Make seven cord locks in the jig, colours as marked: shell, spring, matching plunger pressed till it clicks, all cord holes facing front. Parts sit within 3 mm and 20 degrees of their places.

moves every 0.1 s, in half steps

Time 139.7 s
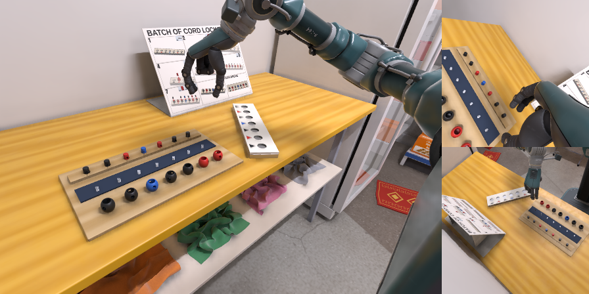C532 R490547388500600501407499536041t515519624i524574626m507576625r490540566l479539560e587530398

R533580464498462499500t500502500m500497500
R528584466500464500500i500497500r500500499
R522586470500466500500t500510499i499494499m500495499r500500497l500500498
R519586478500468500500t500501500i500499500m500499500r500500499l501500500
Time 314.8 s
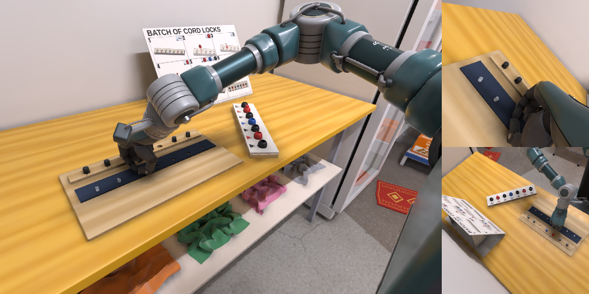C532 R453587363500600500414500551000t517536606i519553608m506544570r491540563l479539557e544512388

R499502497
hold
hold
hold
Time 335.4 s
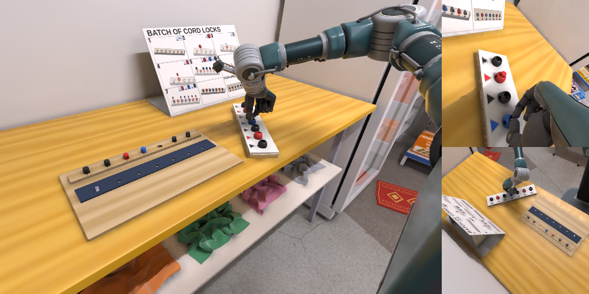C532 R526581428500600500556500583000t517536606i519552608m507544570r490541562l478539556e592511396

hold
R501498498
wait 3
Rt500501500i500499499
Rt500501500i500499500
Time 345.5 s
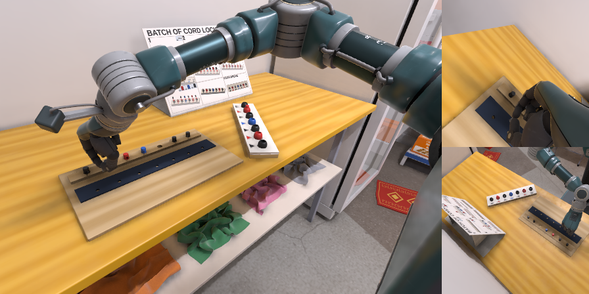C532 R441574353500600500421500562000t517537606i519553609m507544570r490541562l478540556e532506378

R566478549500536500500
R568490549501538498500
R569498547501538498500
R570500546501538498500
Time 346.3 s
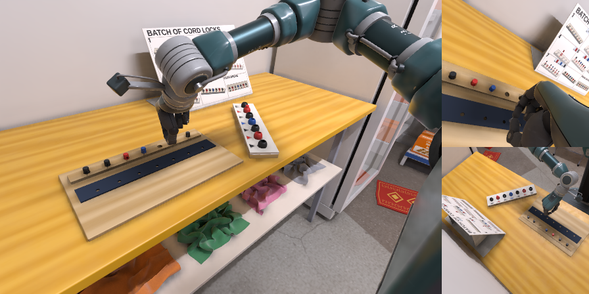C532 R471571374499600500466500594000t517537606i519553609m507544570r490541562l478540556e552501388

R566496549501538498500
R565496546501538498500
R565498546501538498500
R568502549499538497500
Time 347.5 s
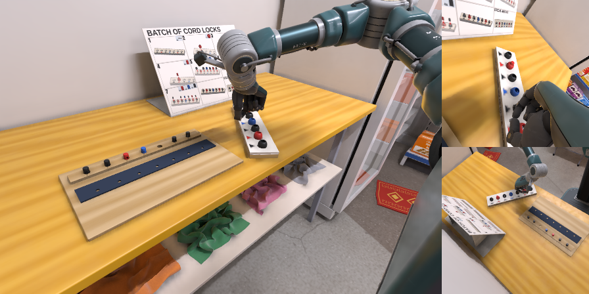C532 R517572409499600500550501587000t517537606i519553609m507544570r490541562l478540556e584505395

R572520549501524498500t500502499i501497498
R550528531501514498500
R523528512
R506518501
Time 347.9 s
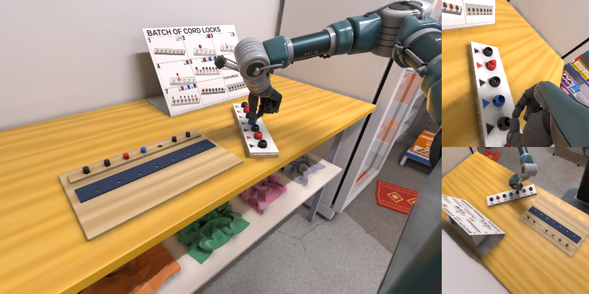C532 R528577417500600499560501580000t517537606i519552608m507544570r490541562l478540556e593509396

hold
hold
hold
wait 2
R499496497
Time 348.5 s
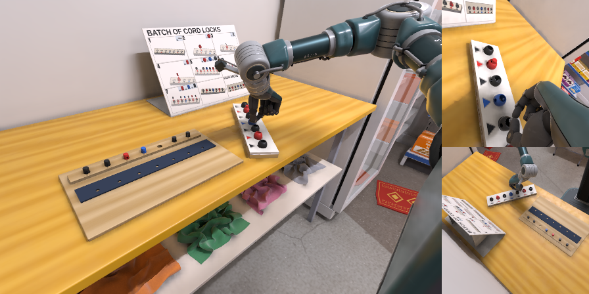C532 R528578417500600500560500580000t517537606i519552608m507544570r490541562l478540556e593509396

hold
hold
hold
R501508494
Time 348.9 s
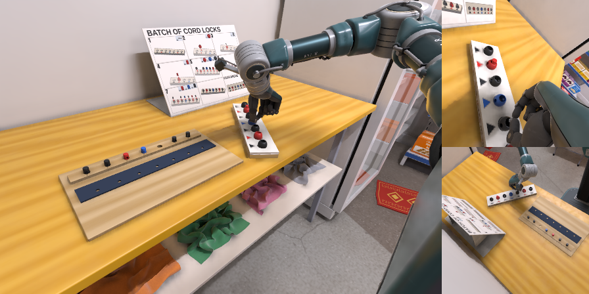C532 R528578417500600500560500580000t517537606i519552608m507544570r490541562l478540556e593509396

R501516492
R502516495e497502501
R502512496e496498500
R501506498
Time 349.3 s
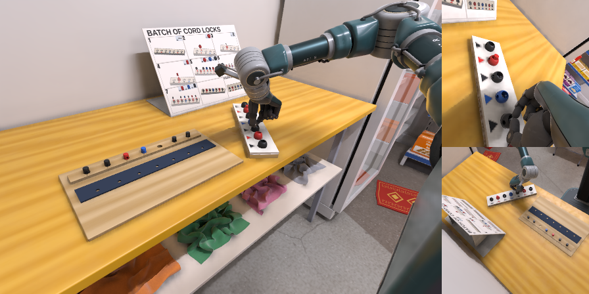C532 R528581416500600500560500580000t517537606i519552608m507544570r490541562l478540556e592509396

hold
hold
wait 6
R498498499
R498496499
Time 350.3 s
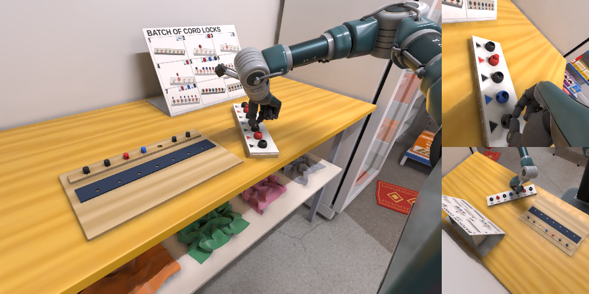C532 R528581416500600500560500580000t517537606i519552608m507544570r490541562l478540556e592509396

hold
hold
hold
R501500498
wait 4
R502498496
R502496495
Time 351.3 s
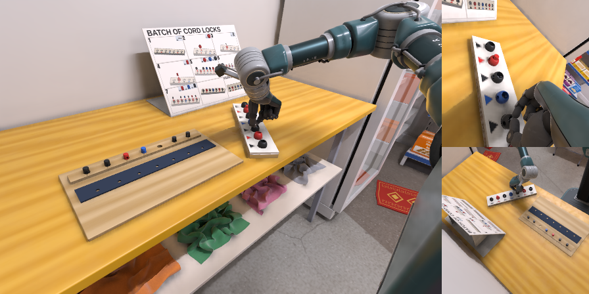C532 R528581416500600500560500580000t517537606i519552608m507544570r490541562l478540556e592509396

R502496496
Ri500498499
hold
hold
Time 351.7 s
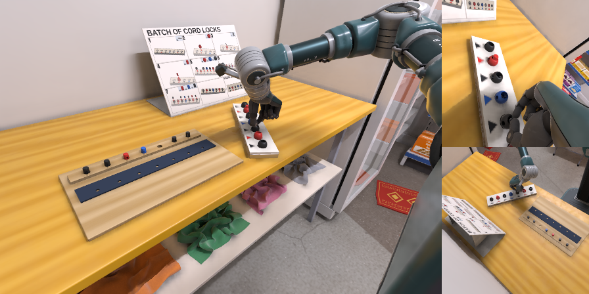C532 R528581416500600500560500580000t517537606i519552608m507544570r490541562l478540556e592509396

R499500497
R498502499
hold
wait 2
Rt500501499i500499499
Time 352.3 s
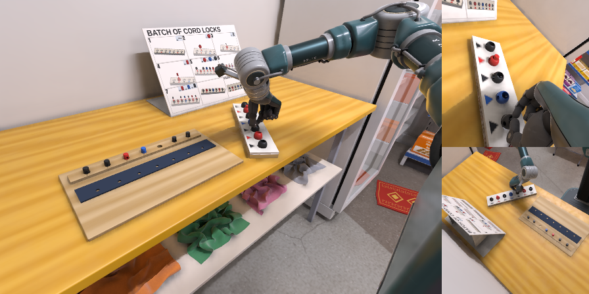C532 R528581416500600500560500580000t517537606i519552608m507544570r490541562l478540556e592509396

Rt501500500i500499500
Rt500499500i500501500
Rt500498500i500502500
Rt500497500i500503500
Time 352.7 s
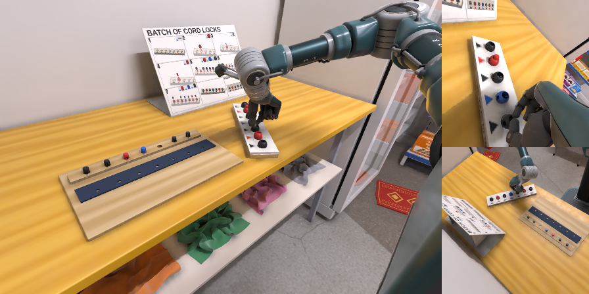C532 R528581416500600500560500580000t518536606i519553608m507544570r490541562l478540556e592509396

Rt500493500i499510500m500500502r500500502l500500501
Rt499490501i498513499l500499502
Rt500493501m500500503r500500502l501499503
Rt500497500r500500502
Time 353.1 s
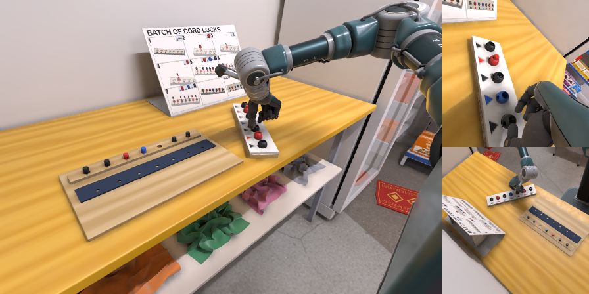C532 R528581416500600500560500580013t517527607i518565608m507543572r490540564l478539558e592509396

Ri500501500
R502494496m500500501l500500501
R502484496
R500468496
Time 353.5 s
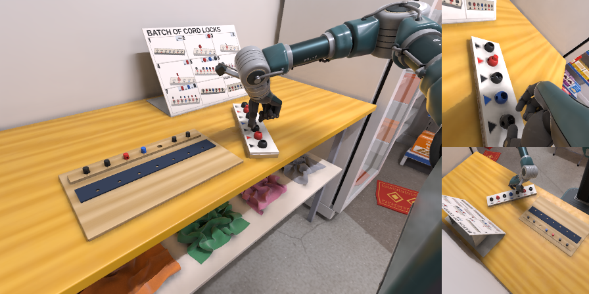C532 R528580416500600500560500580013t518527607i517566607m507543574r490540566l479539559e593509396

R500454496
R499458497
R499474497
R498494499
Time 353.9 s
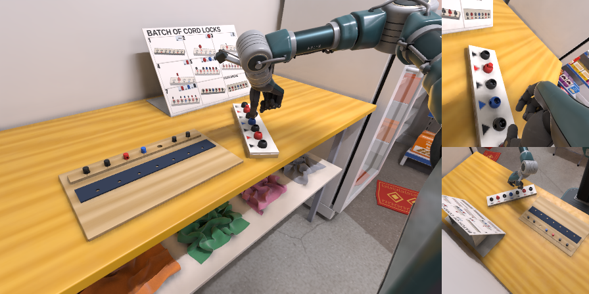C532 R528572416500600500560500580013t518527606i518566607m507543574r490540566l479539560e594506395

R500510500
R503514499
hold
hold
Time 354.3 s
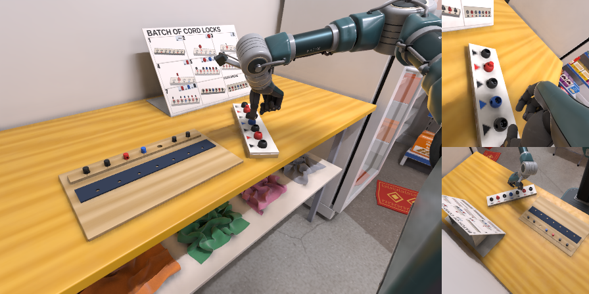C532 R528574416500600500560500580013t518527606i518566607m507543574r490540566l479539560e594507395

R499498497
hold
R491500496t500501500
R477500492
R452500485502492501500
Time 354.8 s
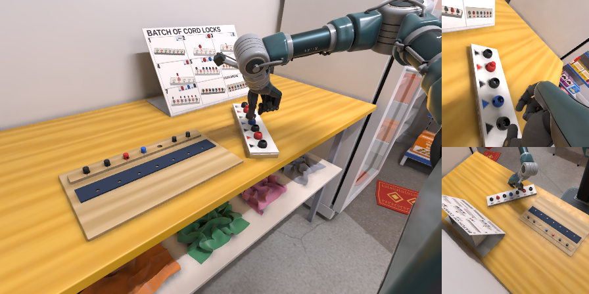C532 R526574416500600500560500580013t518527607i518566607m507543574r490540566l479539560e591507395

R425500482500482500500
R404502480500476500500
R391504474500474500500
R389506473502472501500e411494489
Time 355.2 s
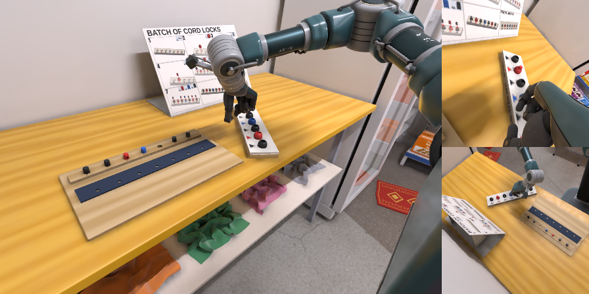C532 R506575412500600500546500589012t518528607i518566607m507543574r490540566l479539560e574506395

R391506474502472501500
R398508475499472502500
R404512475499474502500
R426516481501480503500
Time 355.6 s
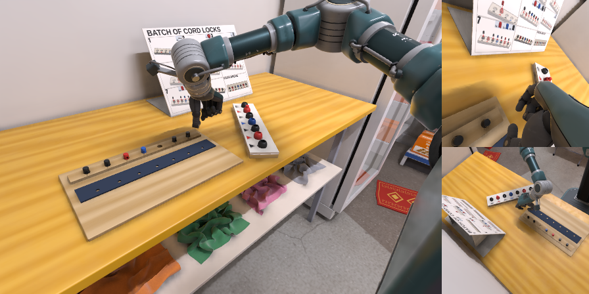C532 R483577407500600499527500596012t518528607i518566607m507543574r490540566l479539560e556507392

R455522489502490501500
R481518498
hold
R501500498
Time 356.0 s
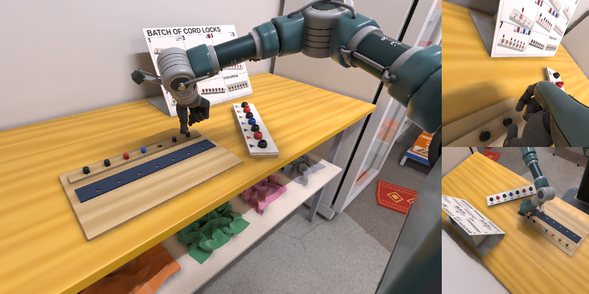C532 R477581406500600500522500597012t518528607i518566607m507543574r490540566l479539560e551509390

hold
hold
R499510497
R500522496
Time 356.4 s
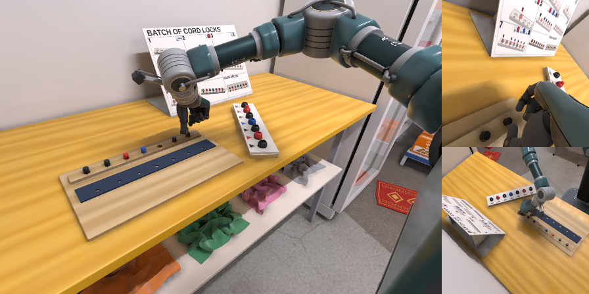C532 R477582406500600500522500597012t518528607i518566607m507543574r490540566l479539560e551509390

R500524496
R499518497
hold
R501502498
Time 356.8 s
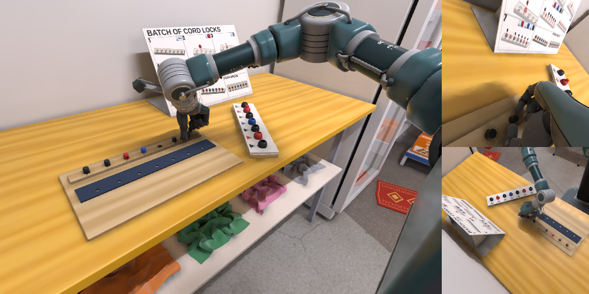C532 R477586406500600500522500597012t518528607i518566607m507543574r490540566l479539560e550512390

hold
hold
R499498497
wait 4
Rt500505500i500495500
hold
hold
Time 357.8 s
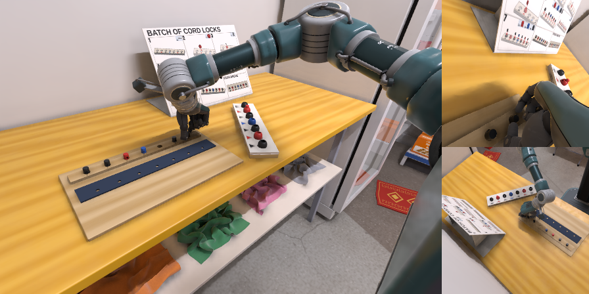C532 R477586406500600500522500597007t518531607i518563608m507543574r490540566l479539560e550512390

Ri501495500
Rt500501500i501495500
Rt500501500
Rt500503500i500495500
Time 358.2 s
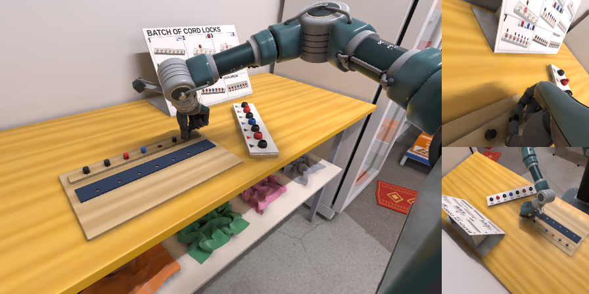C532 R477586406500600500522500597003t518533607i519558608m507543574r490540566l479539560e550512390

Rt500500499i500499499
R499498497t500502498i500498498m500500499r500500499l500500499
Rt501504497i501496497m500500497r500500497l501500497
Rt501505497i501495497
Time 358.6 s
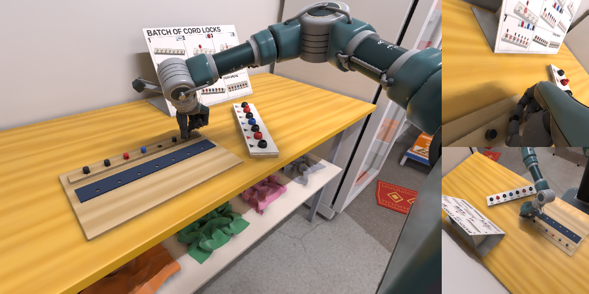C532 R477586406500600500522500597002t518534606i519557607m507543573r490540565l479539559e550512390

Rt501505498i501494498m500500497r500500497
Rt500505498m500500497r500500497l501500497
Rm500500497
Rm500500497r500500497
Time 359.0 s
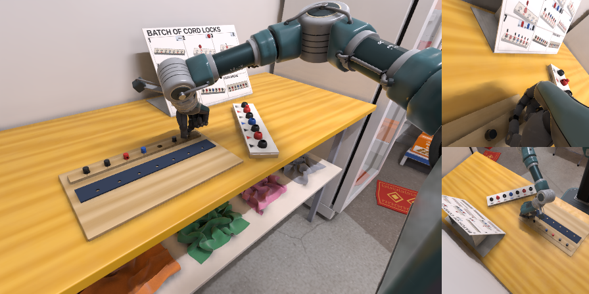C532 R477586406500600500522500597001t518534606i519557608m507544569r490540561l479539555e550512390

R501490498m500500497r500500497l500500498
R501476498
R504460495500494500500i501494497m500500497r500501497l500501498
R511450494500482500500
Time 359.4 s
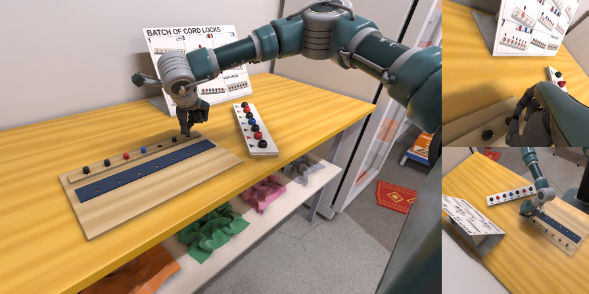C532 R477581406500600500521500598001t518534606i518557608m507544566r491540558l479539553e551509390

R523454493500472500500
R533468490500466500500m500501498r499501499l500501499
R537478490500464500500
R539484491500464500500
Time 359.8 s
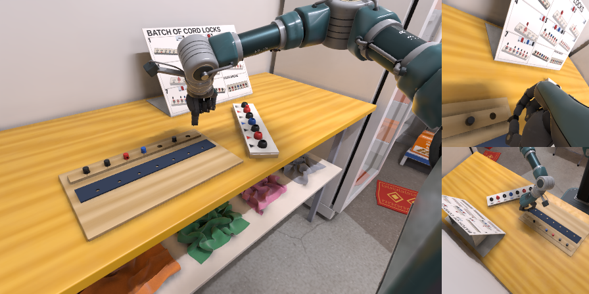C532 R483574404500600500497500600001t518534606i518557608m507544563r490542557l479541551e564504393

R540486489500464500500r500502499l500501499
R541490487500464500500
R541492487500464500500
R542494488500464500500e575502502
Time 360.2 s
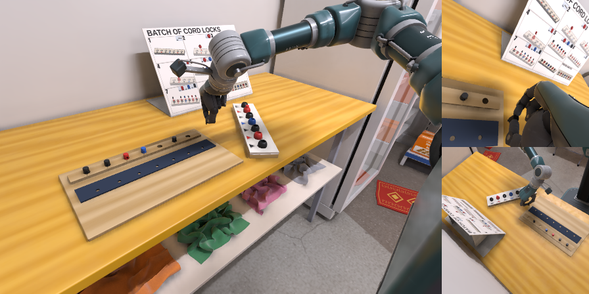C532 R492571402500600500469500595001t518534606i518557608m507545563r490543556l478542551e580504395

R542496488500464500500
R541496487500464500500
R541498487500464500500
R541500485500464500500
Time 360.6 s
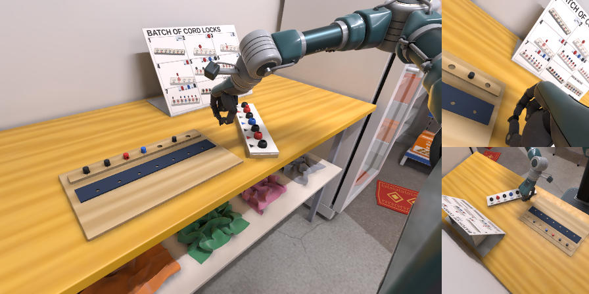C532 R501571400500600500445500583001t518534606i518557608m507545563r490543556l478542551e596506395

R543500486500464500500
R542498488500464500500
R542500490498464499500
R542500490498464499500
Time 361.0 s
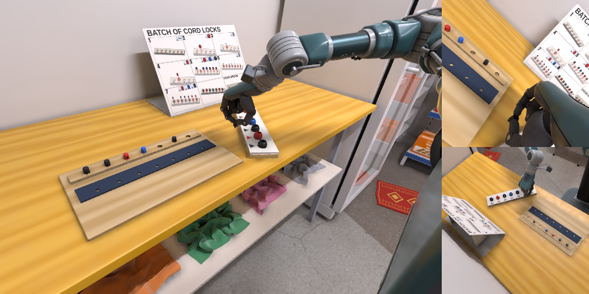C532 R511571398500600500424500565001t518534606i518557608m507545563r490543556l478542551e612512392

R542500490500464500500
R542498490500464500500
R542500488500464500500
R548500486500466500500
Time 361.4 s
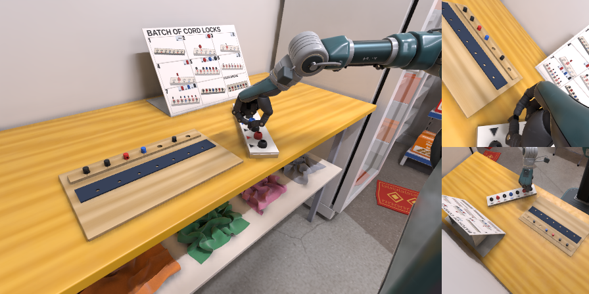C532 R520571396500600500409500542001t518534606i518557608m507545563r490543556l478542551e625518387

R548502486500474500500
R540500489500486500500
R525500493500494500500
R511500496
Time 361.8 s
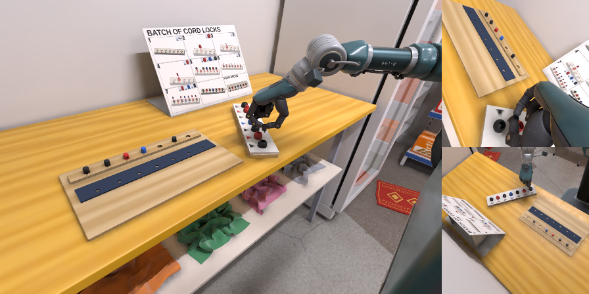C532 R528571394499600500405499530001t518534606i518557608m507545563r490543556l478542551e634524381

hold
hold
R499508497497500501500
R500516496497502503500
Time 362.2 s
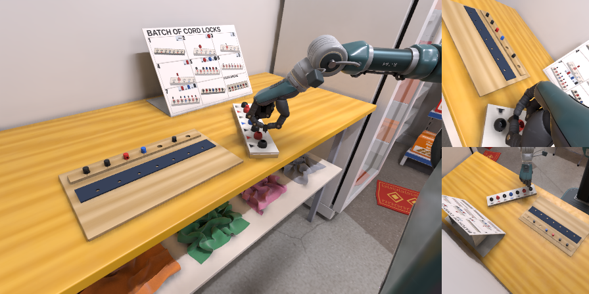C532 R529572394499600499405499530001t518534606i518557608m507545563r490543556l478542551e634524381

R499524497495504507500t500504499i502493496
R499528497494502508500
R500522500
R501514498499502502500
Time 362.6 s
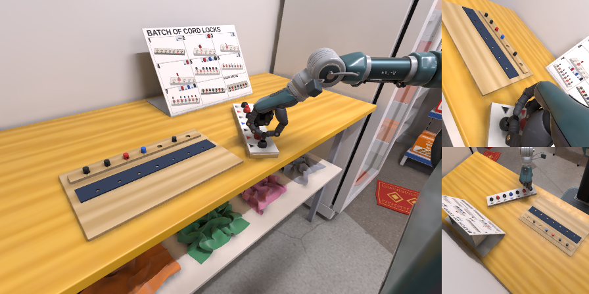C532 R528578394495600496405496531002t518534606i520556608m507545563r490543556l478542551e636526380

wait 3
R501500498
hold
R501500498
hold
hold
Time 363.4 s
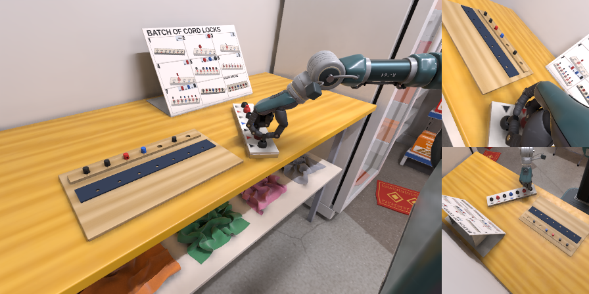C532 R528578394494600496405496532002t518534606i520556608m507545563r490543556l478542551e636526380

R499502497
R499506497
R499510497
R502510496
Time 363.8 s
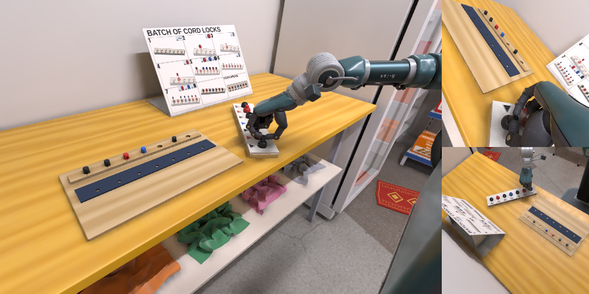C532 R528580394495600496405496532002t518534606i520556608m507545563r490543556l478542551e636526380

R502510496
R499510497
R499508497
hold
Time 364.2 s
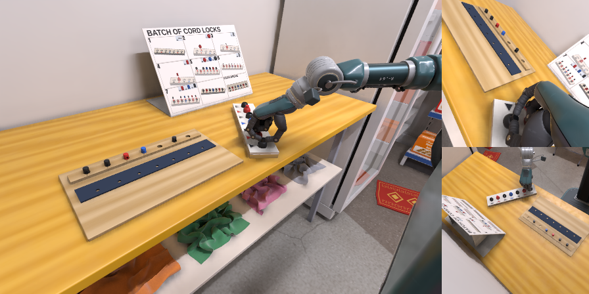C532 R528582394494600496405496532002t518534606i520556607m507545563r490543556l478542551e636526380

R499498497
hold
hold
Rt501505498
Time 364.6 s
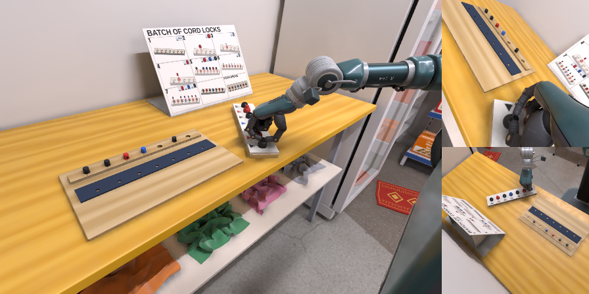C532 R528582394495600496405496532002t517534606i520556607m507545563r490543556l478542551e636526380

hold
hold
R502502496
R502506496500498500500
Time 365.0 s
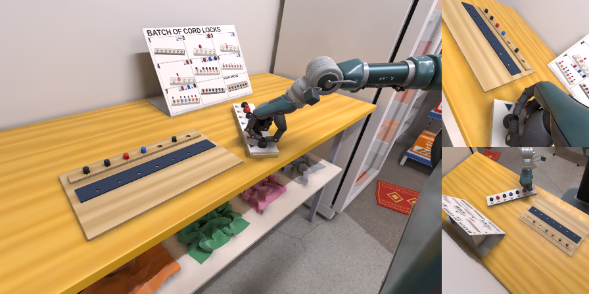C532 R528582394494600496405496532002t518534606i520556607m507545563r490543556l478542551e636526380

hold
R500506496
hold
R499500497
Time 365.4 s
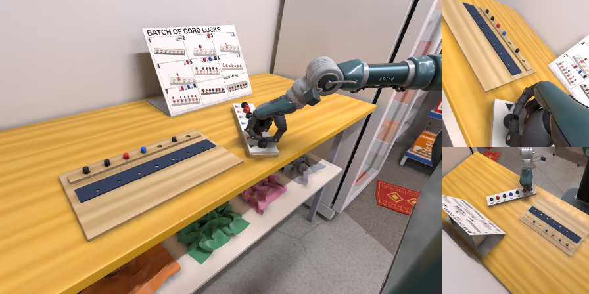C532 R528582394494600496405496531001t518534606i520556607m507545563r490543556l478542551e636526380

hold
R501500498
hold
hold
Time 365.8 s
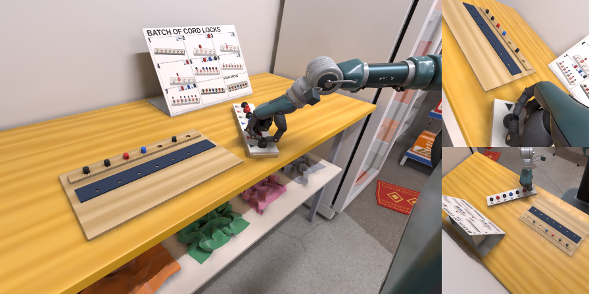C532 R528582394495600496405496531001t518534606i520556607m507545563r490543556l478542551e636526380

hold
Ri500494497
Rt501502499i500497498
Rt500499500i501500500
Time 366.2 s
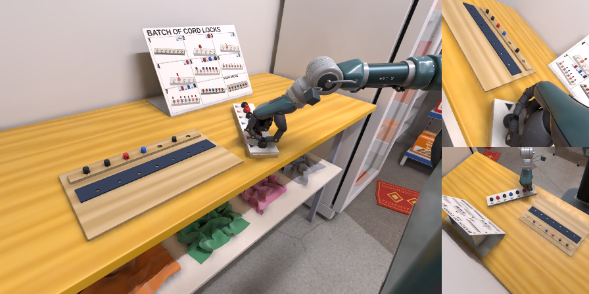C532 R528582394495600496405496531002t518534606i519557607m507545563r490543556l478542551e636526380

Ri501501500
Rt499498500i500502500
Rt500497500i500502500
Ri500502500
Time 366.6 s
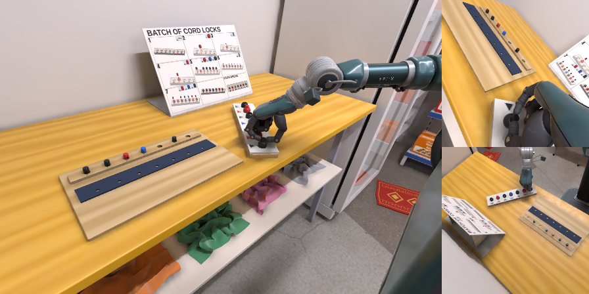C532 R529582394495600496405496531005t518532606i520559608m507545563r490543556l478542551e636526380

Rt500497501
hold
hold
hold
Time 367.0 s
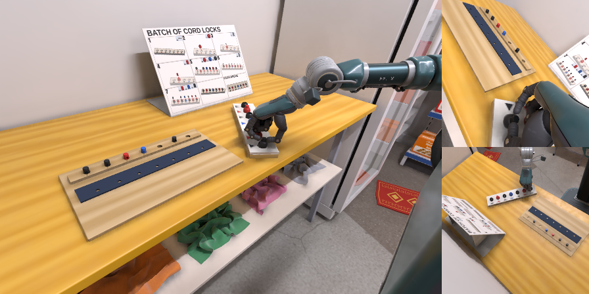C532 R529582394495600496405496531007t518530606i520560608m507545563r490543556l478542551e636526380

hold
R500496496
R501494494502502501500
R501496494t500501500i499502500m500499503r500498502l500499502
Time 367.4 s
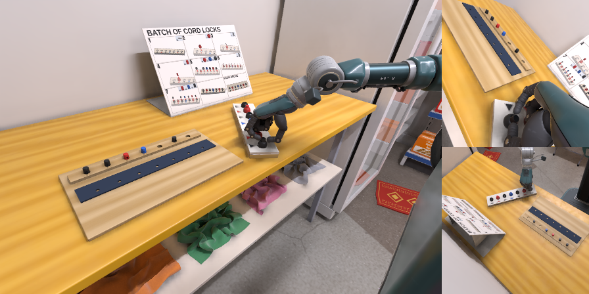C532 R529581394494600496405496532008t518529607i520560608m507545563r490543556l478542551e636526380

Rt500502500i498502500m500499507r500499504l500499503
Rm499499509r500498507l501498506
Rl500499504
Rm500500505r500500504
